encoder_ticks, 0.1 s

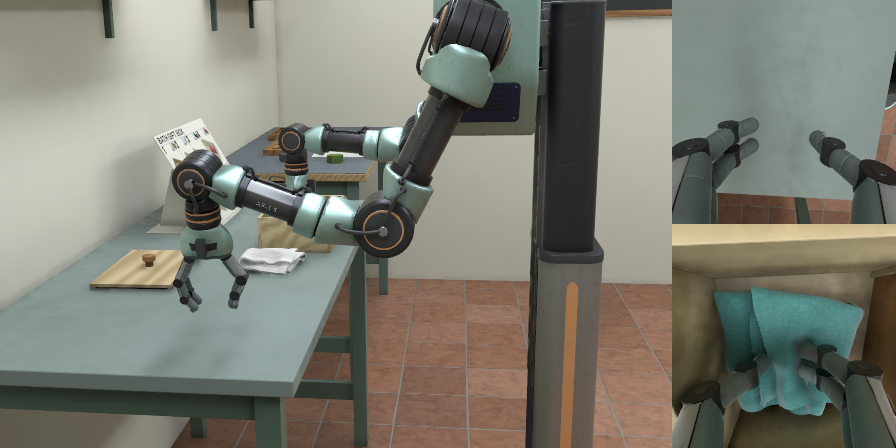R joints 14 34 78 31 -94 84, 479 -476 40, 0 -3 -100, -1 -100 3, 26, tips 0 -22 145, 12 21 146, -12 21 147. L joints 19 0 91 11 -110 4, 512 197 85, -1 -17 -98, -100 -1 1, 50, tips 0 34 146, 12 -33 147, -12 -33 147. Torso joints 800. Base. Camera 110 1551 563, 13 -96 -24, -99 -13 -2
2208,2430,2937,2397,980,3002,26,0,-22,145,12,21,146,-12,21,147,2268,2050,3079,2171,798,2098,50,0,34,146,12,-33,147,-12,-33,147,800,0,0,2048

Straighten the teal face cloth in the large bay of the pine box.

2210,2435,2924,2400,989,2995,27,0,-23,145,12,22,146,-12,22,147,2268,2050,3079,2171,798,2098,50,0,35,146,12,-32,147,-12,-33,147,800,0,0,2048
